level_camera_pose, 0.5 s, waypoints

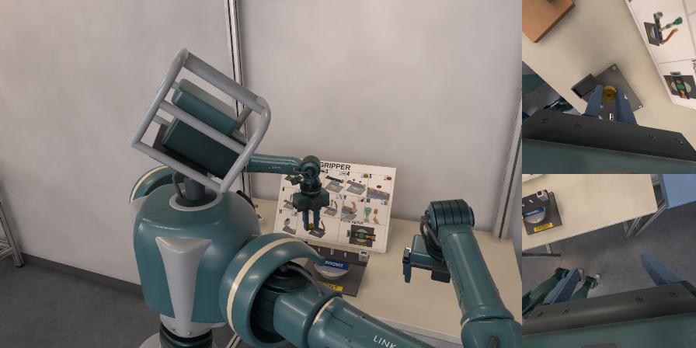R 332 540 657, 17 92 35, 90 -1 -44, 110. L 127 681 1143, 0 100 0, 95 0 31, 23. Base. Camera 1644, -2 39 92, 100 6 0
R583635414517592535590499456110 L532670536500600500595500531023 B500500500

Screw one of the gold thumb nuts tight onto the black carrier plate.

R583635414517592535590500456110 L553670515501600500572499569000
